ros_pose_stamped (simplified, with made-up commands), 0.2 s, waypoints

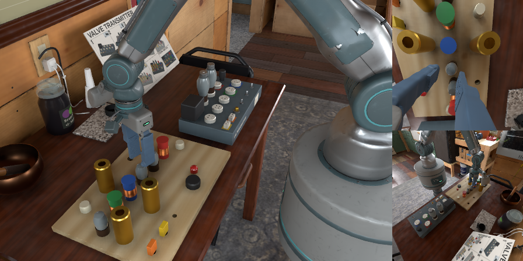R 512 233 110, 0 0 -100, 99 -12 0, 39. Camera -32 693 696, 48 -64 -59, -80 -60 0
pose: {position: {x: 0.5120, y: 0.2333, z: 0.1097}, orientation: {x: 0.750, y: 0.662, z: -0.002, w: 0.001}}
gripper: {position: 0.0394}

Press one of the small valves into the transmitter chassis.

pose: {position: {x: 0.5130, y: 0.2342, z: 0.0868}, orientation: {x: 0.755, y: 0.656, z: 0.000, w: 0.001}}
